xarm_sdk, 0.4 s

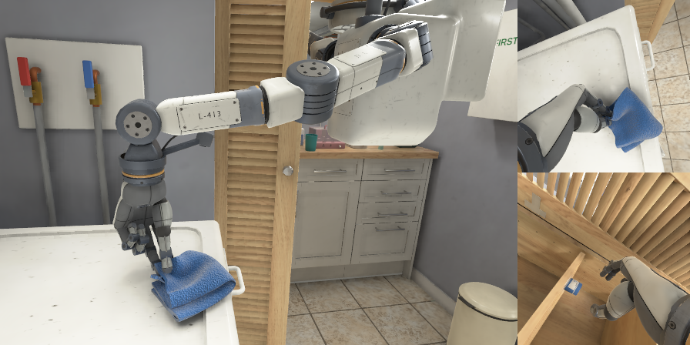R 399 -345 1170, 99 -3 -12, 3 100 -1, 59, tips 15 10 124, 24 84 126, 6 83 125, -10 40 66, -22 39 59. L 521 329 981, -25 50 -83, -36 75 56, 0, tips 14 -38 126, 25 -50 126, 6 -50 127, -10 -41 57, -21 -41 52. Camera 471 789 1256, -19 -95 -26, -98 19 4
right.set_servo_cartesian([398.6, -345.3, 1169.8, -176.8, 83.0, -178.7])
right.set_gripper_position(520)
right.move_thumb(15.1, 9.7, 124.1)
right.move_index(24.1, 83.5, 125.5)
right.move_middle(6.4, 83.4, 124.9)
right.move_ring(-9.6, 40.4, 65.7)
right.move_little(-21.6, 38.8, 59.4)
left.set_servo_cartesian([521.4, 329.4, 981.4, 145.8, -0.5, -154.0])
left.set_gripper_position(0)
left.move_thumb(14.3, -37.9, 125.9)
left.move_index(24.9, -49.7, 125.6)
left.move_middle(6.2, -50.2, 126.6)
left.move_ring(-10.0, -40.8, 57.3)
left.move_little(-21.4, -40.5, 51.8)

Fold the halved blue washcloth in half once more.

right.set_servo_cartesian([398.9, -345.4, 1169.5, -176.9, 83.0, -178.7])
right.set_gripper_position(525)
right.move_thumb(15.2, 9.0, 124.5)
right.move_middle(6.4, 83.5, 124.9)
right.move_ring(-9.7, 40.4, 65.5)
right.move_little(-21.3, 38.8, 58.9)
left.set_servo_cartesian([522.7, 331.8, 980.1, 146.8, -0.2, -153.0])
left.set_gripper_position(241)
left.move_thumb(15.2, -19.6, 123.8)
left.move_index(25.8, -72.7, 125.6)
left.move_middle(6.2, -70.4, 125.5)
left.move_ring(-10.2, -40.2, 63.1)
left.move_little(-21.5, -39.8, 55.7)
